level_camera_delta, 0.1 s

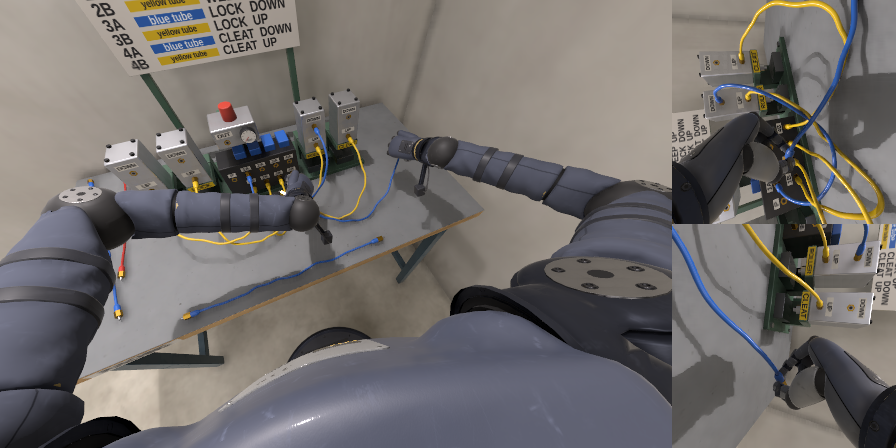R 213 507 587, 29 67 68, -92 0 39, 2, tips 15 35 123, 16 59 124, 6 45 62, -11 42 56, -22 42 51. L -140 512 417, -67 64 38, -49 0 -87, 1, tips 16 -35 124, 16 -59 126, 7 -44 65, -10 -42 58, -22 -41 53. Base. Camera 601, 0 85 53, 100 0 0

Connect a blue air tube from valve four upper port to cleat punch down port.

R486482492499491501498t501505498i500496499m500500500r500500500l501499500 L504493503498507497499t501492498i501508498m500500500r500500500l501501499 B500500500
